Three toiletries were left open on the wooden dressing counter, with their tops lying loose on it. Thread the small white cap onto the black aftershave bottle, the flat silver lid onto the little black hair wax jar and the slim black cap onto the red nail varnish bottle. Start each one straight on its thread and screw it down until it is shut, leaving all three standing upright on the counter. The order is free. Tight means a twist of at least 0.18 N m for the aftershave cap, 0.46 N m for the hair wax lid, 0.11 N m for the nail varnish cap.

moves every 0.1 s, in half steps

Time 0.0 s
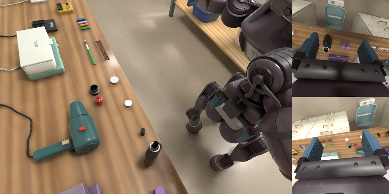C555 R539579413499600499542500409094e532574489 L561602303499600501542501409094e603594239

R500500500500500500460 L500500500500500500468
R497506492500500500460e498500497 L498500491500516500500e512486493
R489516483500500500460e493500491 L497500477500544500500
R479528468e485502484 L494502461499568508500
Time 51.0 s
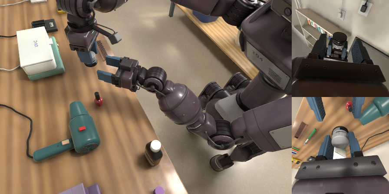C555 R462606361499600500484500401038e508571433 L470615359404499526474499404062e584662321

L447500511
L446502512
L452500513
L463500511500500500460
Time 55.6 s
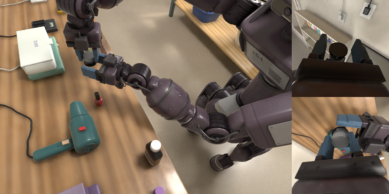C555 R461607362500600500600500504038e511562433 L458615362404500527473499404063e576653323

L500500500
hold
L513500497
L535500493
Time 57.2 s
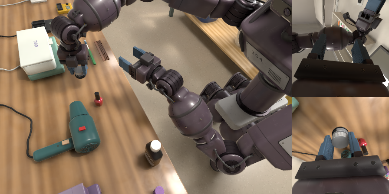C555 R443640375501600499600499504038e507579431 L491612371423500564436500423063e585660299

R465564523e495540484
R480550513e497530487
R491540507
R497534502
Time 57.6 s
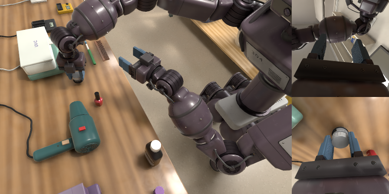C555 R438651378500600499600500504038e506586429 L491612371423500564436500423063e585660299

R500524503500500500516
hold
hold
hold
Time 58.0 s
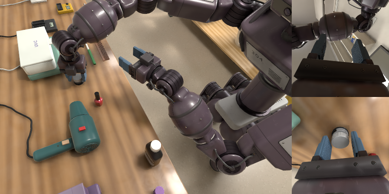C555 R438654378501600499600500504054e506588428 L491612371423500564436500423063e585660299

hold
R500500500
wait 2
R501476502
R503446508500500500510
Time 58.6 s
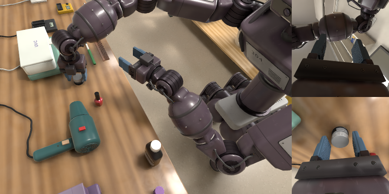C555 R438652379501600499600499505054e506587429 L491613371423500564436500423063e585660299

R506414521
R511404537
R515398560
R519400572
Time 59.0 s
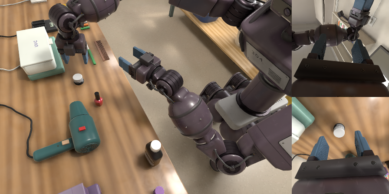C555 R440632387500600499600500504064e508577438 L491612371423500564436500423063e585660299

R519410572
R518428558
R511450543
R504468527
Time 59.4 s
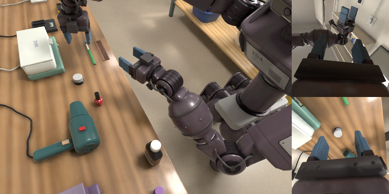C555 R443619398500600499600500504064e512570451 L491613371424500564436500424063e585660299

R503482513
R501494504
hold
hold
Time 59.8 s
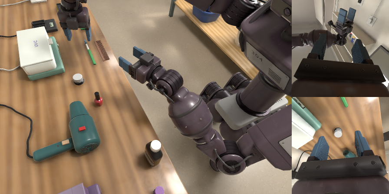C555 R443618399500600499600500504064e512569452 L491612371424500564436500424063e585660299

hold
hold
hold
R500500500
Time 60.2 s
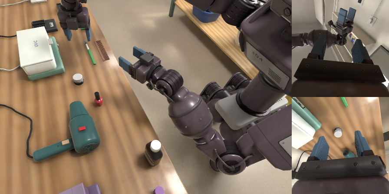C555 R443617399500600499600500504064e512569452 L491612371424500564436500424063e585660299

hold
hold
hold
hold
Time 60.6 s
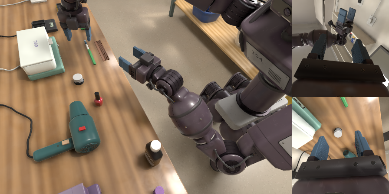C555 R444617399500600499600500504064e512569452 L491612371423500564436500423063e585660299

done
